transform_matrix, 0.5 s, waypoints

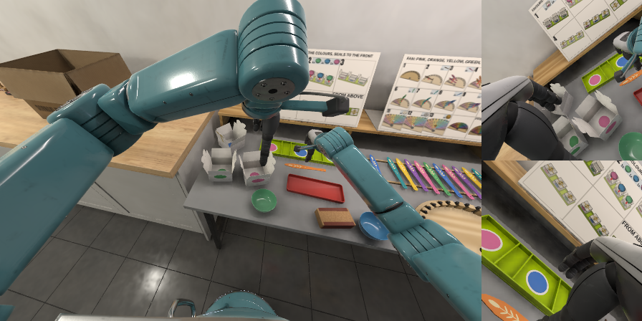R 635 -257 911, 24 -5 -97, 95 -21 24, 73, tips 15 3 125, 21 91 125, 4 90 125. L 436 -38 1119, 0 0 -100, -100 0 0, 96, tips 15 12 123, 21 -106 124, 4 -106 125. Base. Head 2 47. Camera 149 2 1360, 68 2 -73, 3 -100 0
right matrix: 0.219 0.947 0.235 0.635 0.976 -0.214 -0.049 -0.257 0.004 0.240 -0.971 0.911; gripper: 0.073; thumb: 0.015 0.003 0.125; index: 0.021 0.091 0.125; middle: 0.004 0.090 0.125
left matrix: 0.000 -1.000 0.000 0.436 -1.000 0.000 0.000 -0.038 0.000 0.000 -1.000 1.119; gripper: 0.096; thumb: 0.015 0.012 0.123; index: 0.021 -0.106 0.124; middle: 0.004 -0.106 0.125
base: 0.000 0.000 0.000
head: 0.028 0.817

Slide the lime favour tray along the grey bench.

right matrix: 0.212 0.948 0.240 0.678 0.977 -0.207 -0.046 -0.271 0.006 0.244 -0.970 0.838; gripper: 0.037; thumb: 0.015 0.020 0.125; index: 0.021 0.070 0.125; middle: 0.004 0.069 0.125
